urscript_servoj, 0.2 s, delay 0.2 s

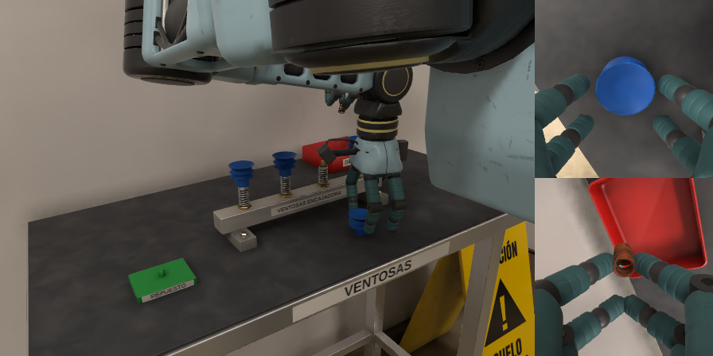R joints 108 26 -124 63 -72 60 52, 664 -208 151, 31 1 -95, -90 34 -28, 10, tips 19 -13 130, 19 13 130, -19 6 127, -19 -6 127. L joints 84 11 -103 104 80 -78 -105, 348 -38 30, 0 1 -100, 94 -34 0, 50, tips 19 33 131, 19 -33 131, -19 -33 131, -19 33 131. Torso joints 710. Base. Camera -96 381 333, 83 -43 -36, -48 -88 -5
servoj([1.8880, 0.4456, -2.1578, 1.0969, -1.2617, 1.0492, 0.9135]) # right
rq_move(232) # right
set_thumb([0.019, -0.013, 0.130]) # right
set_index([0.019, 0.013, 0.130]) # right
set_middle([-0.019, 0.006, 0.127]) # right
set_ring([-0.019, -0.006, 0.127]) # right
servoj([1.4609, 0.1840, -1.8027, 1.8127, 1.3963, -1.3591, -1.8288]) # left
rq_move(141) # left
set_thumb([0.019, 0.033, 0.131]) # left
set_index([0.019, -0.033, 0.131]) # left
set_middle([-0.019, -0.033, 0.131]) # left
set_ring([-0.019, 0.033, 0.131]) # left
set_torso([0.710])
set_base([0.000, 0.000, 0.0000])

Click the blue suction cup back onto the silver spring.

rq_move(255) # right
set_thumb([0.019, -0.002, 0.126]) # right
set_index([0.019, -0.007, 0.120]) # right
set_middle([-0.019, -0.004, 0.122]) # right
set_ring([-0.019, 0.004, 0.122]) # right
rq_move(210) # left
set_thumb([0.019, 0.020, 0.131]) # left
set_index([0.019, -0.021, 0.131]) # left
set_middle([-0.019, -0.021, 0.131]) # left
set_ring([-0.019, 0.021, 0.131]) # left
set_base([0.000, 0.000, 0.0001])
